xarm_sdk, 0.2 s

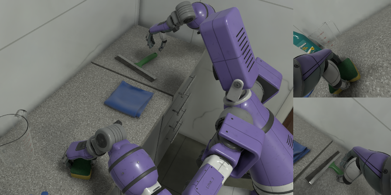R 560 -168 137, 0 0 -100, 100 0 0, 31, tips 15 24 124, 21 70 125, 4 70 125, -12 70 122. L 523 437 20, 0 0 -100, -96 -28 0, 47, tips 16 -14 125, 21 -76 126, 3 -76 125, -13 -74 122. Camera 150 828 847, 28 -66 -69, -88 -46 8
right.set_servo_cartesian([559.6, -168.1, 137.0, -179.8, 0.1, 90.1])
right.set_gripper_position(271)
right.move_thumb(15.3, 24.1, 124.1)
right.move_index(21.0, 69.7, 124.9)
right.move_middle(4.1, 69.7, 125.0)
right.move_ring(-12.5, 69.7, 121.5)
left.set_servo_cartesian([522.8, 437.4, 20.0, -179.9, 0.2, -74.0])
left.set_gripper_position(418)
left.move_thumb(15.9, -13.6, 124.8)
left.move_index(21.1, -75.6, 125.5)
left.move_middle(3.5, -76.0, 125.3)
left.move_ring(-12.5, -73.6, 121.8)

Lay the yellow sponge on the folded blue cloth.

right.set_servo_cartesian([559.6, -168.0, 137.0, -179.8, 0.1, 90.1])
right.set_gripper_position(274)
right.move_thumb(15.3, 24.2, 124.2)
right.move_index(21.0, 69.6, 125.0)
right.move_middle(3.8, 70.1, 125.1)
right.move_ring(-12.5, 69.8, 121.5)
left.set_servo_cartesian([523.0, 434.2, 49.0, -179.9, 0.2, -74.2])
left.set_gripper_position(295)
left.move_thumb(15.0, -18.2, 124.7)
left.move_index(21.1, -72.9, 125.3)
left.move_middle(3.6, -74.3, 125.0)
left.move_ring(-12.5, -69.7, 121.9)
